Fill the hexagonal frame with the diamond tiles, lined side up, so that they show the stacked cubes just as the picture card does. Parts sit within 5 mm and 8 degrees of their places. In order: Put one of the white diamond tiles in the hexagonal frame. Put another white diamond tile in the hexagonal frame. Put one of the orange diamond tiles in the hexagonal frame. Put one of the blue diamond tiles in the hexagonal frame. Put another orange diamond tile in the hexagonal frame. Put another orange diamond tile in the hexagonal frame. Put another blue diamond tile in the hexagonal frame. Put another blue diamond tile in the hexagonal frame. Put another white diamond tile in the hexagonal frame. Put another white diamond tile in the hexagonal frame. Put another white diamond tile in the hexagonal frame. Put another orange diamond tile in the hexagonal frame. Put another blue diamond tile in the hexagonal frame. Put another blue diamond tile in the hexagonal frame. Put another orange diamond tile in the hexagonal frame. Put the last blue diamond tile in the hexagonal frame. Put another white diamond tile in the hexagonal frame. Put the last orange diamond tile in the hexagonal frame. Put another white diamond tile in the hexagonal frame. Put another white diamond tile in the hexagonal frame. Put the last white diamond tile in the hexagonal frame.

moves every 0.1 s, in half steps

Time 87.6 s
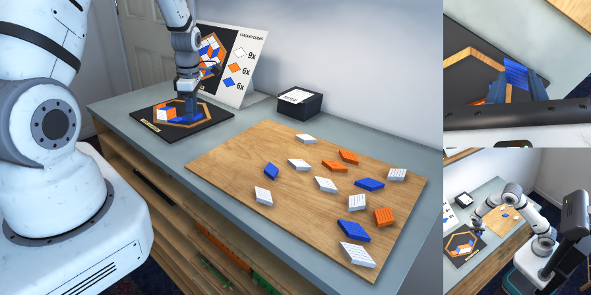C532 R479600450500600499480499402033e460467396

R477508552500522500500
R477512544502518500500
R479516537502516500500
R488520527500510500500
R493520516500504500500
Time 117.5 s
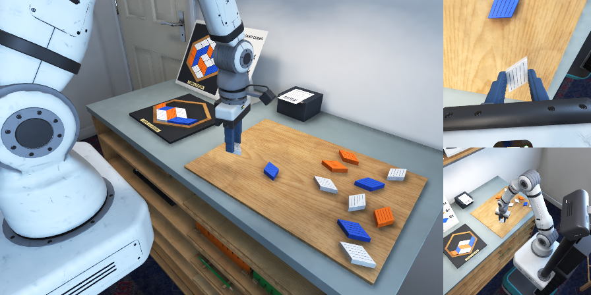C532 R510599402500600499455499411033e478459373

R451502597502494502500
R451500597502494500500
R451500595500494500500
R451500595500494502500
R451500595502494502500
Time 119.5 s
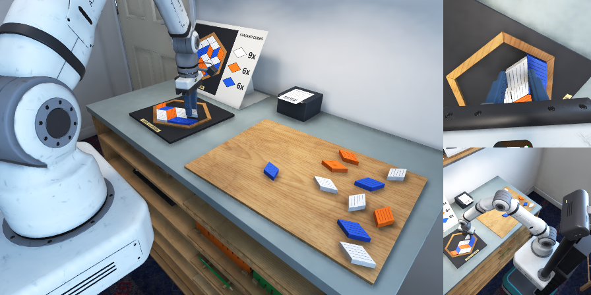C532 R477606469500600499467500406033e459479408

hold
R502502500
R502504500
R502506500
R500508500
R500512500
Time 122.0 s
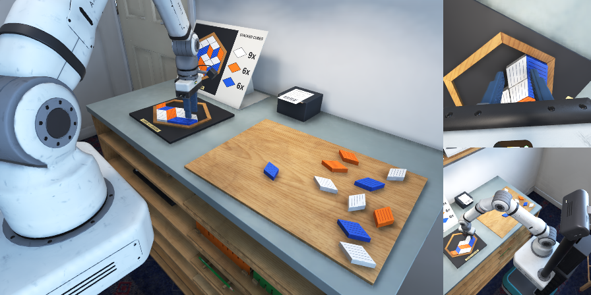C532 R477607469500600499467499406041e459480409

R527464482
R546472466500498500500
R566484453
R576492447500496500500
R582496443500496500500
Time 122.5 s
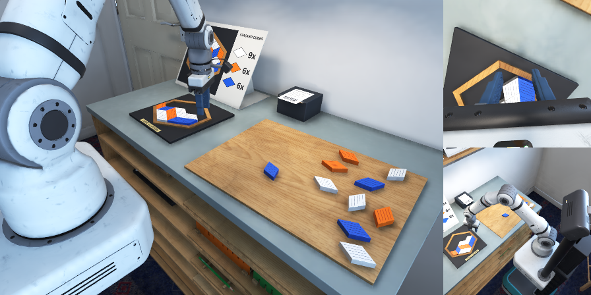C532 R490600459500600500469500405045e466474401

R584498443500496500500
R583500441500494500500
R583500441500494500500
R583500441498494498500
R583500441498494498500
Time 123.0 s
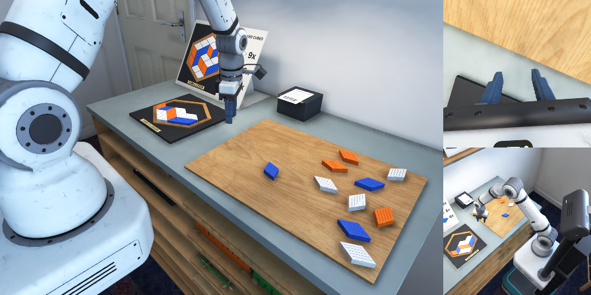C532 R512600443500600500473500404045e478472393

R583500441500494500500
R583500441500494500500
R583500441500494498500
R583500441500494498500
R583500441500494500500
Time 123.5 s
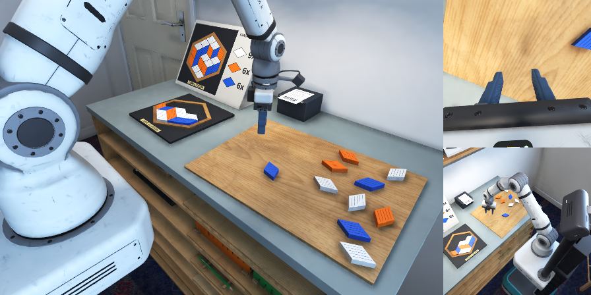C532 R535601427500600500479500402045e490473384

R584498443500496500500
R584498443500496498500
R584498443498494498500
R583500441498494500500
R581502441500496500500
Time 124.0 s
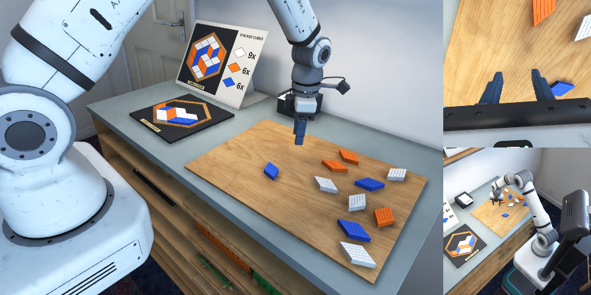C532 R557600411499600499484499401045e502477375

R576502447500496498500
R569506450500496498500
R561514458
R550520465500498500500
R534528476
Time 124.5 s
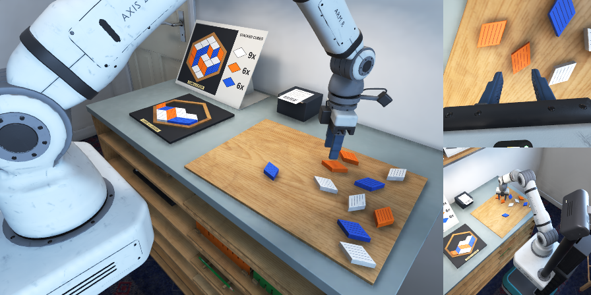C532 R574603399500600500487500401045e512484368

R518536488
R507534496
R502528498
R500518498
R500512500
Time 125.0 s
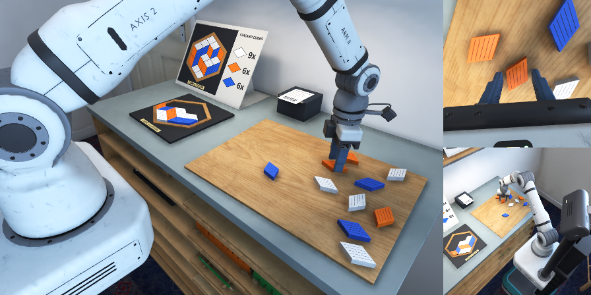C532 R577611396500600500487500401045e515490368

R500506500
hold
hold
hold
R500498500500500500497
hold
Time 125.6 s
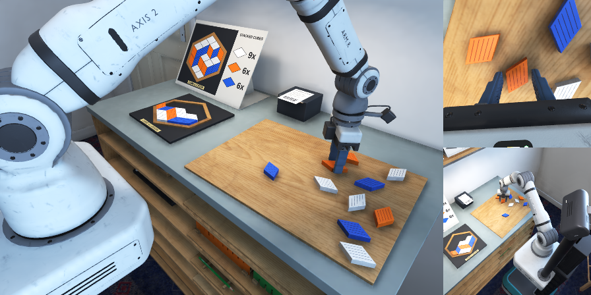C532 R577612396500600500487500401043e516490368

hold
R500500500500500500497
hold
R500500500500500500497
hold
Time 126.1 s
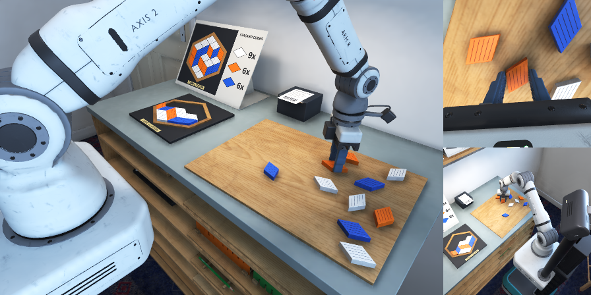C532 R577612396500600500487500401036e516490368

R500500500500500500497
hold
R500500500500500500497
hold
R500500500500500500497
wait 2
R500492500
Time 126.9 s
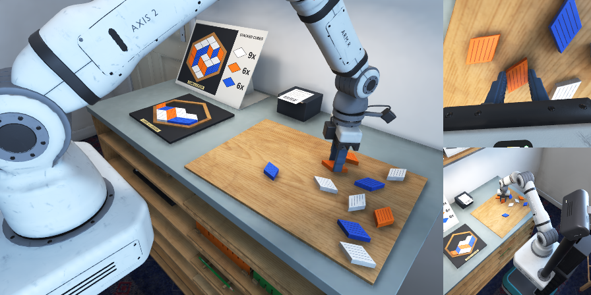C532 R577612396500600499487499401033e516490368

R498484500500500500497
R496470501
R493460504500496500500
R479454517500490500500
R460458533500484500500
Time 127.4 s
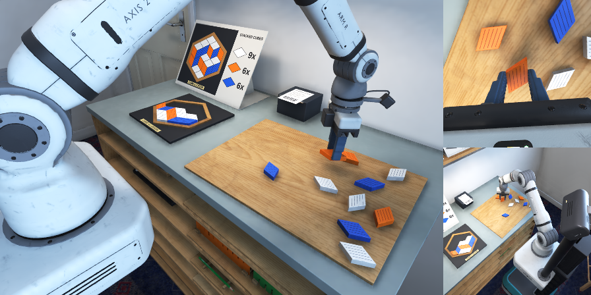C532 R574603399500600500492500400033e512485368

R439470550500480500500
R425484559500474500500
R418494565500470500500
R416498565500468500500
R418500565500466502500
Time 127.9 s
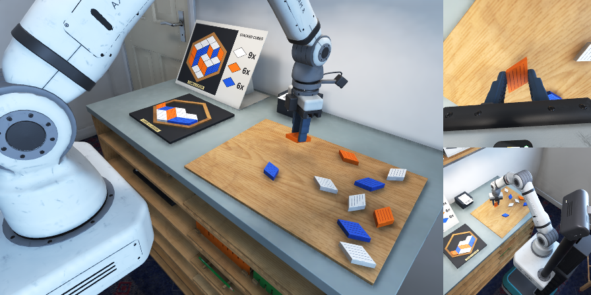C532 R554600415501600499519499402033e501477376

R418498567500466502500
R420498566500464500500
R420498564500462500500
R421498562500462502500
R423498562500464502500
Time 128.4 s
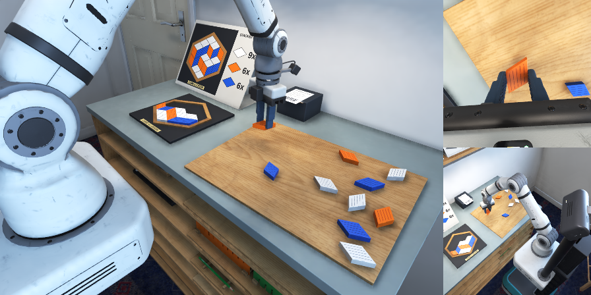C532 R533599433500600499551499414033e489474386

R423500560500464500500
R425500559500464500500
R427500559500462502500
R427500559500462502500
R425500559502464500500
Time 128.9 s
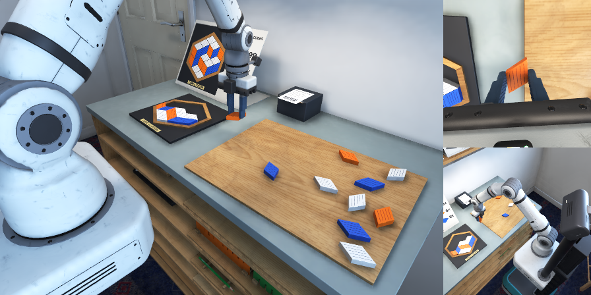C532 R513599450500600499577499436033e479475395

R425500559502464500500
R425500559500462502500
R425500561500462502500
R424500564500464500500
R422498564500464500500
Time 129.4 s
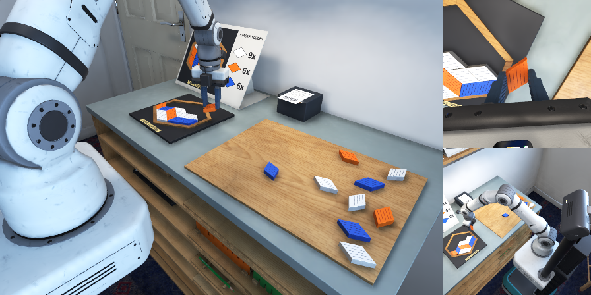C532 R493599467501600499594499466033e468477404

R420498564500464500500
R420498566502464502500
R418500567500464502500
R418500567500466500500
R421500562500470500500
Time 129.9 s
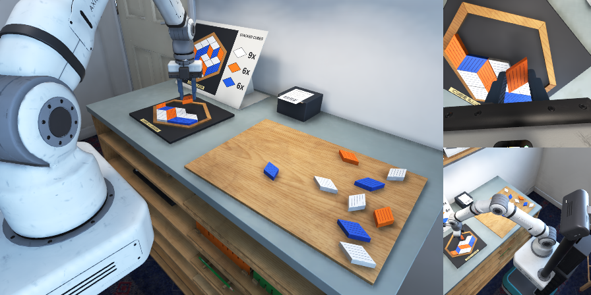C532 R471599485501600499600499499033e456484413

R428500556502476500500
R437504550502480502500
R444508545500482502500
R453512539500484500500
R462516531500488500500
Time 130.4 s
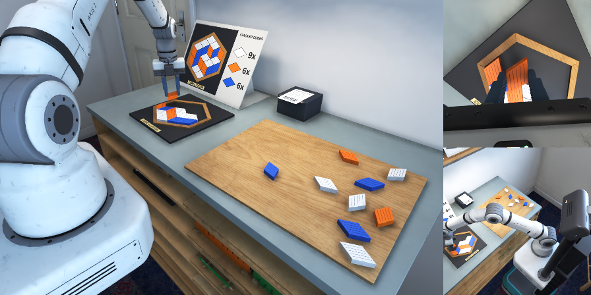C532 R456601498501600500599499516033e448492420

R474522520
R486522511502498500500
R493518506
R498510500
R500506500
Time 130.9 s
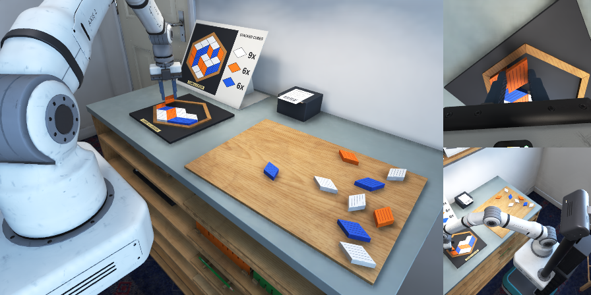C532 R454606500501600500598499518033e446497422

hold
hold
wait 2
R500502500500498500500
R500506498
R500510498
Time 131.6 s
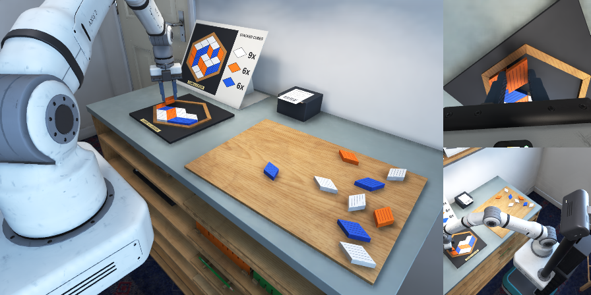C532 R454607500501600500598499519033e446497423

R500510500
R500510500
R500508498
hold
R500502498
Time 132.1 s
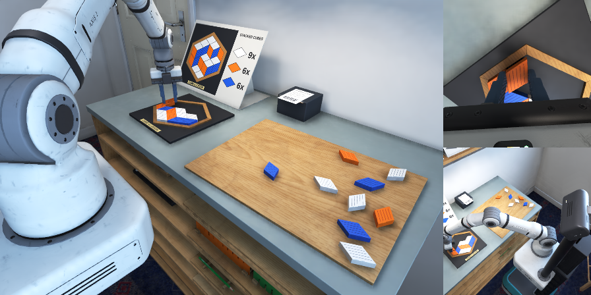C532 R454609500501600500598499519033e446499423

R500502498
hold
hold
R500500498500500500508
hold
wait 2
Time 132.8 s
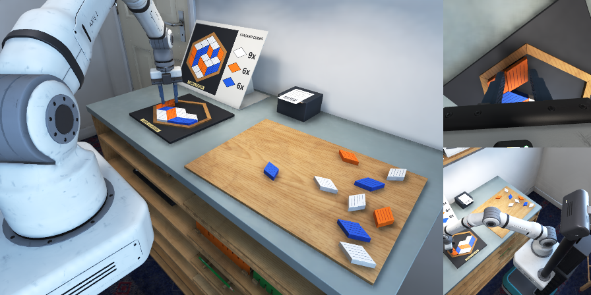C532 R454609499501600500598499519041e446498423

hold
hold
R500492500
R500484500500500500504
R503470497
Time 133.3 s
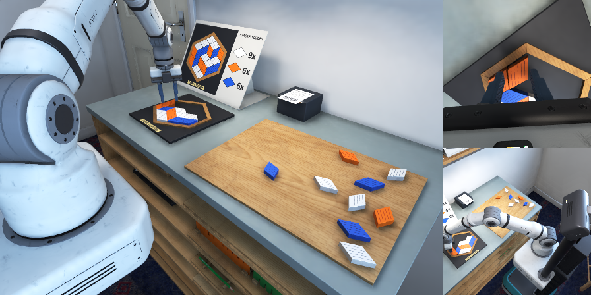C532 R454607499501600500598499519042e446498423

R508464488
R524466468500498500500
R541472446500496500500
R557482430498496500500
R563492421498494500500
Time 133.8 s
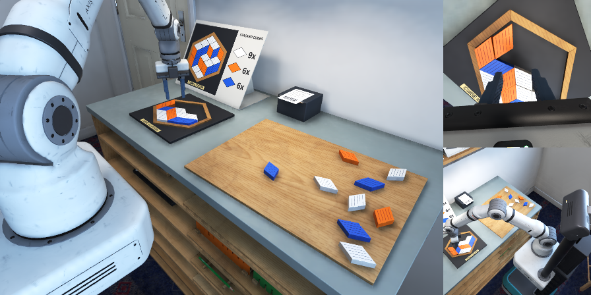C532 R463600487500600500598500522045e450486416

R566498416500492500500
R567498414500492500500
R567498414500492500500
R568500416500492500500
R566500416498492500500
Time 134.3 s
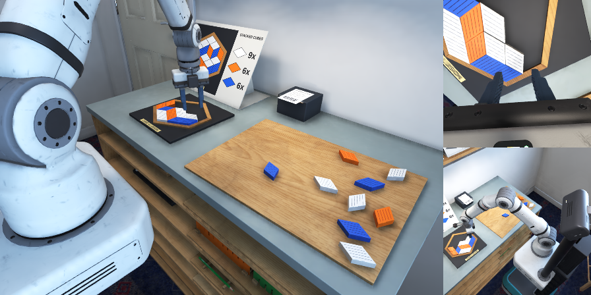C532 R481600463500600501596500529045e460475404

R566500416498492498500
R568500416500492498500
R568500416500490500500
R568500416498490500500
R566500416498492498500
